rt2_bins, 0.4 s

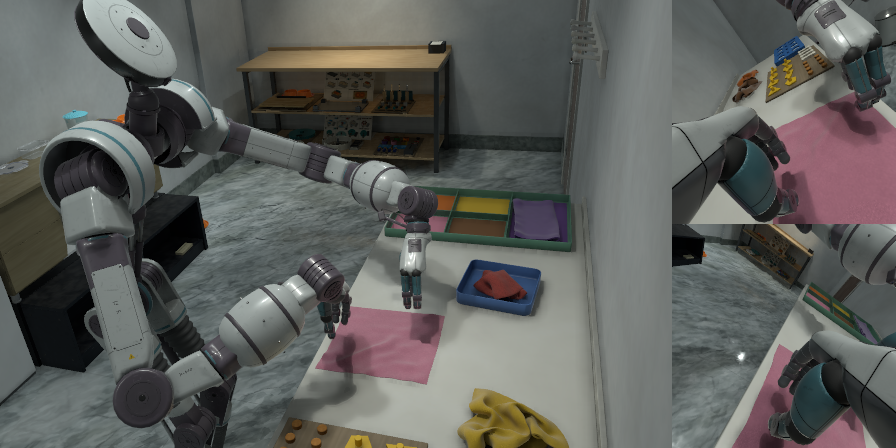R 512 -56 78, 0 2 -100, 11 99 2, 39, tips 22 28 154, 30 88 155, 6 88 155. L 698 54 103, 0 -4 -100, -10 99 -4, 39, tips 21 -28 153, 30 -88 155, 6 -88 155. Base. Camera 842 -1306 1024, -21 87 -45, 98 20 -7

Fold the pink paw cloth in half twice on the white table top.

0 137 156 132 121 128 131 170 128 128 128 128 128 128 128 128 128 148 88 117 136 129 99 172 128 128 128 128 128 128 128 128 128 128 128 128
